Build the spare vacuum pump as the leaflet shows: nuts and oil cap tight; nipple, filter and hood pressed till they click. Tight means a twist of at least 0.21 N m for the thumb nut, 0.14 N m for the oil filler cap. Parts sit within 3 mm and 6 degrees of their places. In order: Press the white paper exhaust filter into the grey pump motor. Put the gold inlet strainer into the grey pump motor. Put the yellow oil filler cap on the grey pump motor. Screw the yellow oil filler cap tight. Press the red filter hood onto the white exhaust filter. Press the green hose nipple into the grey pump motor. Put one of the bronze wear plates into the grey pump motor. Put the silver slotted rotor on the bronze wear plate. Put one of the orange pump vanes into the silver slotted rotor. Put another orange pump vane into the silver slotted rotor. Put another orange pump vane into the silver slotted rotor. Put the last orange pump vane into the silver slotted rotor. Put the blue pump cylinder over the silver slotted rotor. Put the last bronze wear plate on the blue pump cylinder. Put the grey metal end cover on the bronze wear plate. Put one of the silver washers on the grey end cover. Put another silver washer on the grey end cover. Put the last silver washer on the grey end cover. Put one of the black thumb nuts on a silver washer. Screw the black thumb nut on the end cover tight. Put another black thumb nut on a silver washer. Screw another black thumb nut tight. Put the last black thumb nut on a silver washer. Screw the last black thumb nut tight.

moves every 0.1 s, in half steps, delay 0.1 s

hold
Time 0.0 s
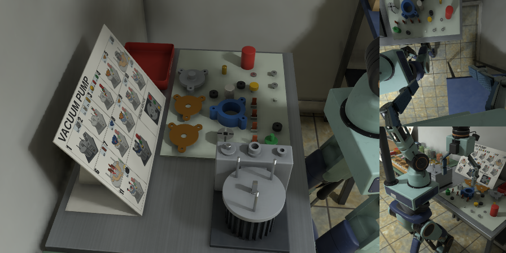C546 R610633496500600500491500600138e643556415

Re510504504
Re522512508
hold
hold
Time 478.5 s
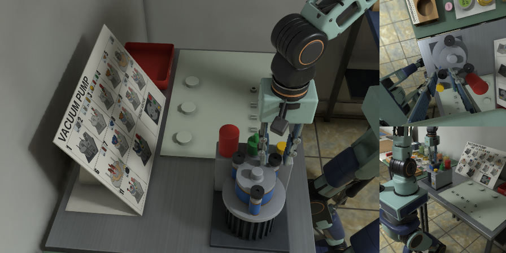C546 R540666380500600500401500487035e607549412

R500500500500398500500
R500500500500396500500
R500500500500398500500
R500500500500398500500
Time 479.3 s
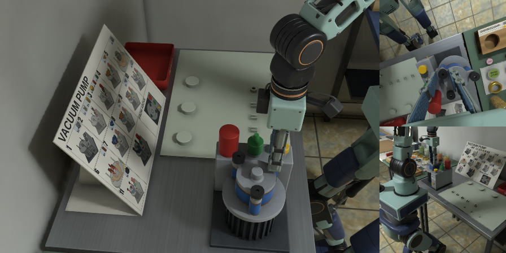C546 R540666381500600500494501400035e607549413

R500500500499474502500
hold
hold
R500500500500502500465
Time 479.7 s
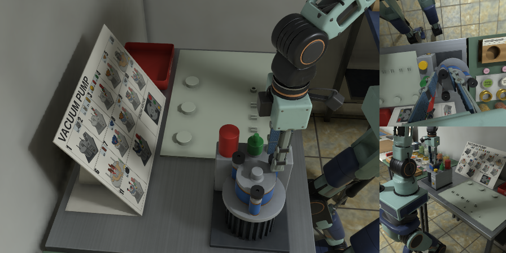C546 R540666381500600500506500400035e607549413

hold
hold
hold
hold
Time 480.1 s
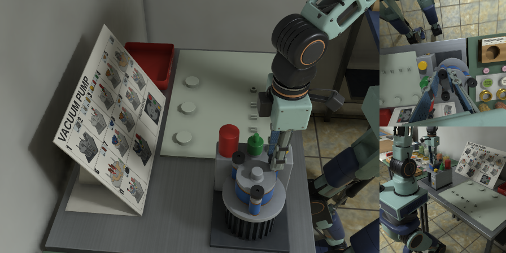C546 R540666381500600500505500400025e607549413

hold
R500500503501506498500
R500500503501520498500
R500500503500540500500
R500502503500562500500
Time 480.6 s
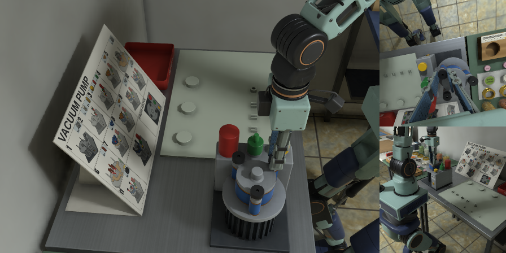C546 R540666381500600500490500401025e607549413

R500502503500578500500
R500502503500588500500
R500502503500590500500
R500502503500592500500
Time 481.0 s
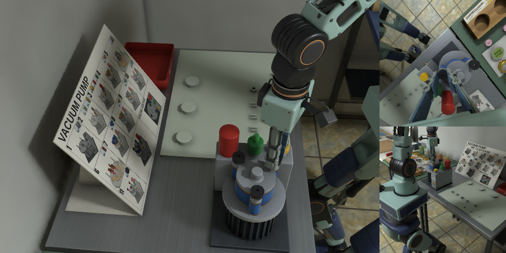C546 R540666381500600500433500425025e607549413

R500502503500594500500
R499502502500594500500
R499502502500594500500
R499502502500592500500
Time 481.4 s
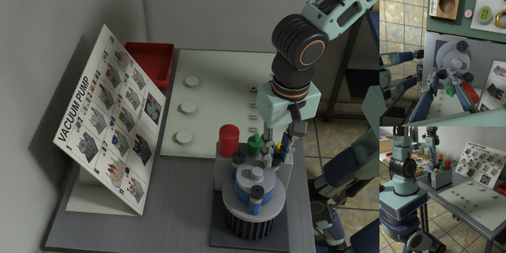C546 R540666380500600500401500485025e608549412

R499502502500594500500
R499502502500592500500
R499500502500592500500
R499502502500592500500
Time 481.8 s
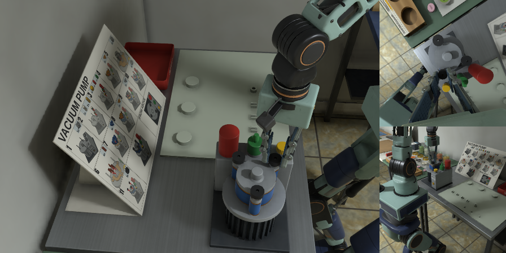C546 R540666380500600500415500552025e608549411

R499502502500594500500
R499500502500594500500
R499502502500592500500
R499502502500592500500
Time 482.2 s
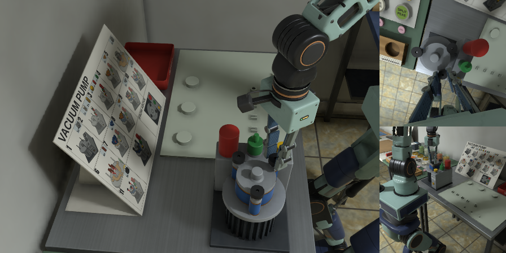C546 R540666380500600500460500592025e608549411

R499502502500592500500
R499500502500592500500
R499502502500592500500
R499502502500592500500
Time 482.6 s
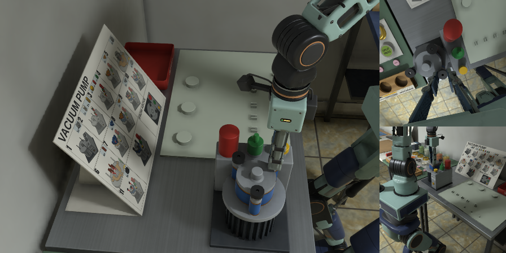C546 R539666381500600500537500593025e608549410

R499502502500590500500
R500500503500592500500
R500502503500592500500
R500502503500592500500
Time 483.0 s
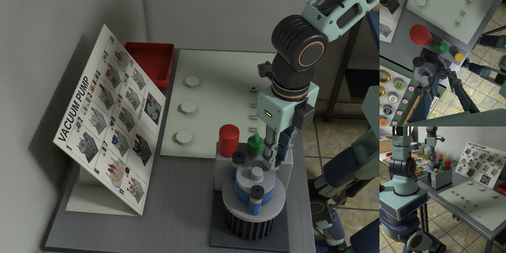C546 R540666381500600500588500548025e608549409

R500502503500592500500
R500502503500590500500
R500502503500592500500
R500502503500588500500
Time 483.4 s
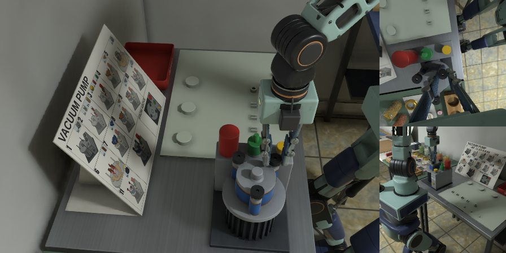C546 R540666381500600500598500481025e608549409

R500502503502582501500
R500502503502564501500
R500500503500546500500
R500500503500526500500
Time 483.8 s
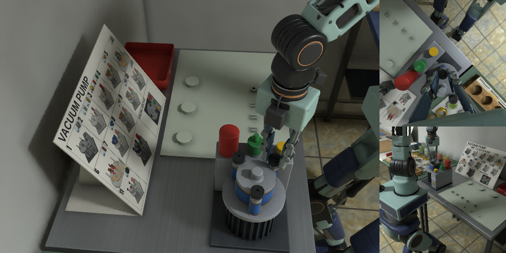C546 R540666381500600500577500436025e609549408

hold
hold
R500500503500498500515
R500500503502498501510
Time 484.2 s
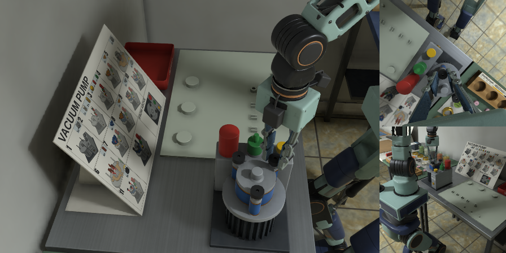C546 R540666381500600500574500433026e609549408

hold
R501500498500500500500
R501500498500498500500
R500500500500486500500
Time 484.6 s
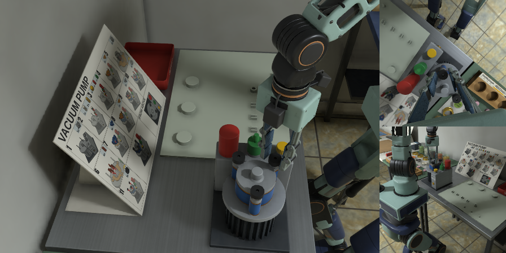C546 R540666381500600500575500433035e609549408

R498500499500470500500
R498500499500452500500
R498500499500436500500
R500500500500418500500
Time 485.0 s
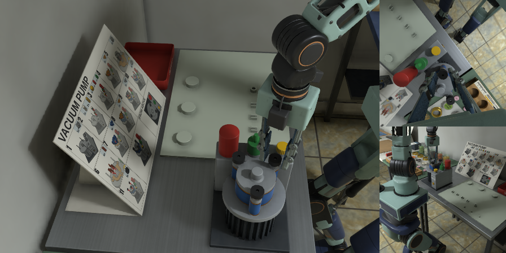C546 R540666381499600500593501462035e609549409

R500500500500404500500
R500500500500398500500
R500500500500398500500
R500500500500396500500
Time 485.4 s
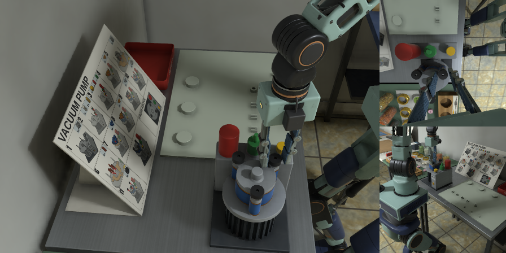C546 R539666381499600500593501536035e609549409

R500500500500398500500
R500500503501398498500
R502500501501396498500
R500500500500396500500
